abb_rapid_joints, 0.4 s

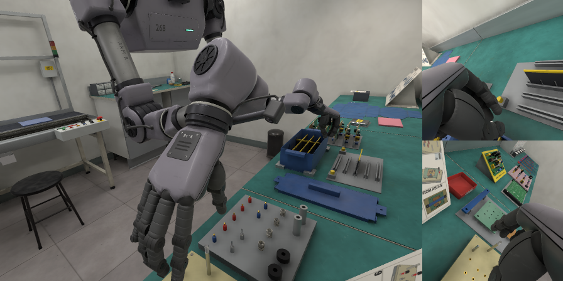R joints 15 -1 97 -39 -104 72, 466 -369 213, 0 0 -100, 11 -99 0, 96, tips 15 -12 123, 26 105 124, 5 106 125, -16 106 122, -40 102 103. L joints 3 5 91 -30 -69 57, 483 396 113, 4 8 -100, -62 -78 -9, 9, tips 15 -35 124, 22 -59 125, 5 -59 125, -11 -40 66, -27 -38 59. Torso joints 588. Base. Camera 621 -521 427, -59 72 -36, 79 62 -6
T_ROB_R: MoveAbsJ [14.7,-1.0,97.2,-39.1,-103.6,71.7], vmax, fine, tool0;
T_ROB_R: g_MoveTo 96.0;
T_ROB_R: Set_thumb [15.0,-12.0,123.1];
T_ROB_R: Set_index [25.9,105.5,124.4];
T_ROB_R: Set_middle [5.0,106.3,125.3];
T_ROB_R: Set_ring [-16.1,106.2,121.7];
T_ROB_R: Set_little [-39.7,102.1,103.2];
T_ROB_L: MoveAbsJ [3.4,5.2,90.6,-29.9,-69.3,56.8], vmax, fine, tool0;
T_ROB_L: g_MoveTo 8.7;
T_ROB_L: Set_thumb [15.4,-35.2,124.2];
T_ROB_L: Set_index [21.5,-59.2,125.0];
T_ROB_L: Set_middle [5.0,-58.6,125.4];
T_ROB_L: Set_ring [-11.3,-40.4,65.7];
T_ROB_L: Set_little [-27.1,-38.0,59.0];
Set_torso [587.8];
Set_base [0.0,0.0,0.0];

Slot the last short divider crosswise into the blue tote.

T_ROB_R: Set_thumb [15.0,-11.9,123.1];
T_ROB_R: Set_index [25.9,105.4,124.4];
T_ROB_R: Set_middle [5.0,106.2,125.3];
T_ROB_R: Set_ring [-16.1,106.2,121.8];
T_ROB_R: Set_little [-39.7,102.0,103.2];
T_ROB_L: MoveAbsJ [6.0,7.5,89.2,-18.8,-62.1,40.6], vmax, fine, tool0;
T_ROB_L: g_MoveTo 10.0;
T_ROB_L: Set_index [21.5,-60.2,125.0];
T_ROB_L: Set_middle [5.0,-59.5,124.6];
T_ROB_L: Set_ring [-11.6,-40.6,65.6];
T_ROB_L: Set_little [-27.5,-38.1,58.5];
